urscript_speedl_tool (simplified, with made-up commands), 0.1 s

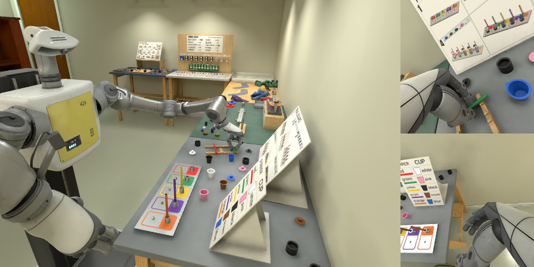R -206 357 352, -11 72 69, 77 50 -40, 47, tips 13 19 134, 25 82 136, 7 82 135, -10 43 71. L 186 557 1083, -1 100 7, -100 0 -7, 4, tips 17 -40 134, 25 -60 135, 6 -60 135, -11 -44 69. Base. Camera 579, 1 40 92, 100 -1 0

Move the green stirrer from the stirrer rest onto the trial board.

right: speedl(in_tool([0.000, 0.000, 0.000, 0.00, 0.00, 0.00]), a=5)
right: rq_move(140)
right: set_thumb([0.000, 0.000, 0.000])
right: set_index([0.000, 0.000, 0.000])
right: set_middle([0.000, 0.000, 0.000])
right: set_ring([0.000, 0.000, 0.000])
left: speedl(in_tool([0.024, 0.027, -0.115, 0.01, 0.22, -0.04]), a=5)
left: rq_move(255)
left: set_thumb([0.000, 0.000, 0.000])
left: set_index([0.000, 0.000, 0.000])
left: set_middle([0.000, 0.000, 0.000])
left: set_ring([0.000, 0.000, 0.000])
set_base([0.000, 0.000, 0.00])
